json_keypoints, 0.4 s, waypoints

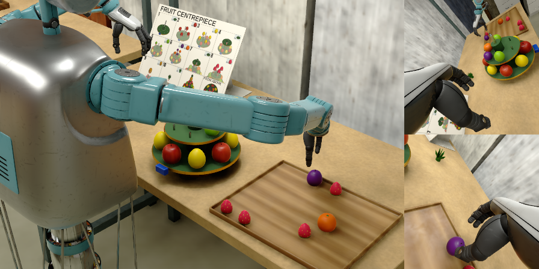R 571 -380 961, 0 1 -100, 91 41 0, 56, tips 15 11 124, 22 82 125, 4 82 125. L 459 237 1142, 0 0 -100, -53 85 -1, 70, tips 15 -4 125, 21 -89 125, 4 -90 126. Base. Camera -697 -1176 1897, 62 60 -51, 69 -73 -2
{"right": {"points": [571.4, -381.2, 1080.5, 536.5, -396.1, 960.5, 605.6, -364.7, 960.5], "thumb": [15.4, 10.9, 124.4], "index": [21.6, 81.7, 125.2], "middle": [4.4, 81.9, 125.1]}, "left": {"points": [459.0, 237.5, 1262.3, 435.5, 275.4, 1142.1, 483.2, 198.5, 1142.6], "thumb": [14.9, -3.7, 124.5], "index": [21.1, -88.8, 125.3], "middle": [4.2, -89.6, 125.7]}, "base": [0.0, 0.0, 0.000]}

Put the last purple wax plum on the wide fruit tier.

{"right": {"points": [572.9, -392.6, 1014.3, 539.1, -409.5, 894.3, 607.0, -375.4, 894.4], "thumb": [15.5, 11.0, 124.4], "index": [21.6, 81.9, 125.2], "middle": [4.4, 82.1, 125.1]}, "left": {"points": [459.0, 237.9, 1262.4, 435.5, 275.7, 1142.1, 483.1, 198.9, 1142.6], "thumb": [15.0, -4.0, 124.5], "index": [21.1, -88.4, 125.3], "middle": [4.3, -89.2, 125.6]}, "base": [0.0, 0.1, 0.000]}
